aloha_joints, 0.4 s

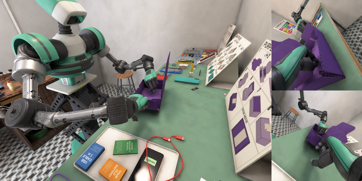R joints 52 42 -32 76 108 -86 -79, 533 -191 53, 6 36 -93, -9 93 35, 26, tips 16 18 124, 16 75 125, 7 44 73, -10 40 65, -22 39 59. L joints 34 25 -24 102 64 -69 -60, 536 63 16, 38 -16 -91, -8 98 -20, 0, tips 7 -46 122, 18 -41 122, 6 -44 74, -10 -41 66, -22 -39 59. Torso joints 230. Base. Camera 696 -570 395, -35 80 -49, 93 36 -8
[0.587, 0.442, -0.417, 1.785, 1.115, -1.207, -1.046, 0.00, 0.007, -0.046, 0.122, 0.018, -0.041, 0.122, 0.006, -0.044, 0.074, -0.010, -0.041, 0.066, -0.022, -0.039, 0.059, 0.907, 0.735, -0.550, 1.329, 1.889, -1.503, -1.383, 0.27, 0.016, 0.018, 0.124, 0.016, 0.075, 0.125, 0.007, 0.044, 0.073, -0.010, 0.040, 0.065, -0.022, 0.039, 0.059, 0.230, 0.000, 0.000, 0.000]

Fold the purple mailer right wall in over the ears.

[0.578, 0.436, -0.428, 1.753, 1.112, -1.198, -1.066, 0.00, 0.015, -0.042, 0.125, 0.017, -0.050, 0.125, 0.006, -0.043, 0.073, -0.010, -0.041, 0.065, -0.021, -0.040, 0.059, 0.866, 0.632, -0.527, 1.333, 2.015, -1.421, -1.390, 0.36, 0.015, 0.014, 0.124, 0.015, 0.083, 0.125, 0.007, 0.044, 0.073, -0.010, 0.040, 0.066, -0.021, 0.039, 0.060, 0.229, 0.000, 0.000, 0.000]
